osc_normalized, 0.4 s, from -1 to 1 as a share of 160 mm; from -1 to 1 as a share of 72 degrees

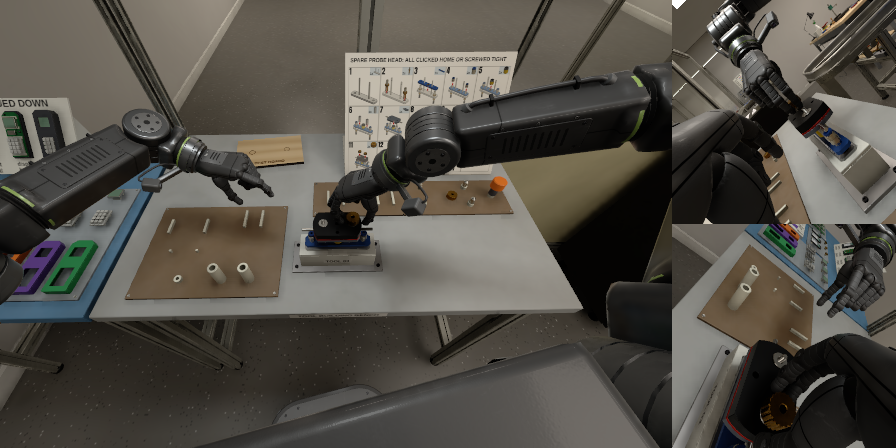R 418 -118 137, 0 -3 -100, 45 89 -3, 33, tips 13 17 104, 20 61 105, 5 62 105, -9 34 55, -18 33 49. L 517 61 133, -15 -40 -90, 32 84 -43, 46, tips 12 1 103, 13 -79 103, 5 -36 62, -8 -33 55, -18 -32 50. Base. Head -13 53. Camera 125 -17 535, 58 -14 -80, -23 -97 0

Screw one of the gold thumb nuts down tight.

[0.000, 0.000, 0.001, 0.004, -0.001, 0.636, 0.18, 0.000, 0.000, 0.000, 0.000, 0.000, 0.000, 0.000, 0.000, 0.000, 0.000, 0.000, 0.000, 0.000, 0.000, 0.000, 0.001, -0.002, -0.001, 0.000, 0.000, 0.000, -0.13, 0.000, 0.000, 0.000, 0.000, 0.000, 0.000, 0.000, 0.000, 0.000, 0.000, 0.000, 0.000, 0.000, 0.000, 0.000, 0.000, 0.000, 0.000, 0.000, 0.000]
